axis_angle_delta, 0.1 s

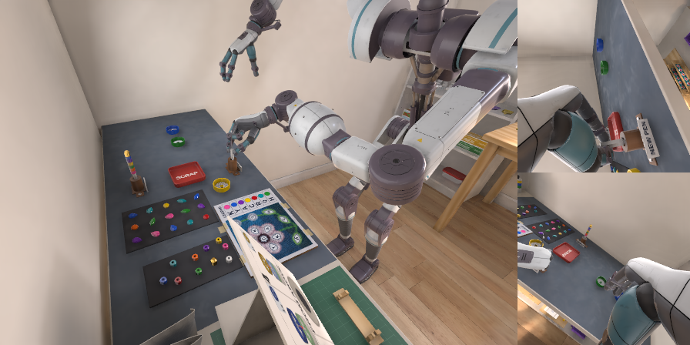R 484 -497 262, 0 0 -100, 100 0 0, 119, tips 21 -13 152, 30 130 154, 6 130 155. L 670 -247 86, 77 32 -55, -41 91 -4, 0, tips 22 -44 153, 24 -72 154, 9 -56 78. Base. Camera 1036 446 557, -46 -66 -59, -83 55 3

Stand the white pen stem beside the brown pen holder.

left position: 0.0 -0.1 -0.4; gripper: 0.1; thumb: 0.2 -0.7 -0.2; index: 0.1 0.6 -0.2; middle: 0.0 0.0 0.0
base: 0.0 0.0 0.0
